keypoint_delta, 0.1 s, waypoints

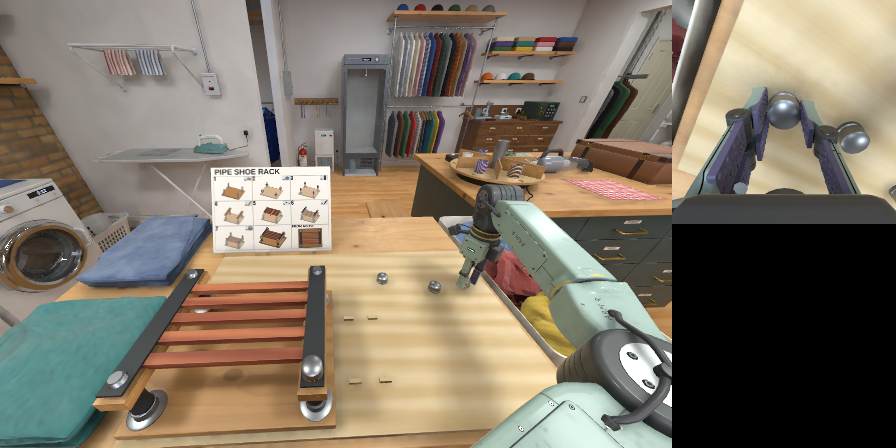R 369 465 460, 0 100 0, -83 0 -56, 30. Base. Camera 510, 0 52 85, 100 0 0

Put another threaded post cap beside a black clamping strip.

R418460485465501493534501511 B500500500
